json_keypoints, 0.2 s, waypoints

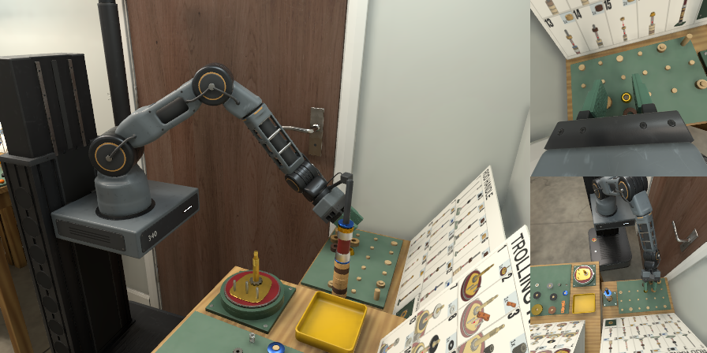R 667 164 87, 82 -13 -56, -16 -99 0, 41. Base. Camera 761 -742 567, -33 87 -37, 93 36 1
{"arm": {"points": [568.9, 179.5, 154.1, 671.7, 193.5, 86.6, 662.1, 133.6, 86.8]}, "base": [0.0, 0.0, 0.000]}

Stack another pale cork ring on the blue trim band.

{"arm": {"points": [570.7, 208.5, 128.8, 673.2, 225.6, 61.4, 665.3, 165.4, 61.6]}}
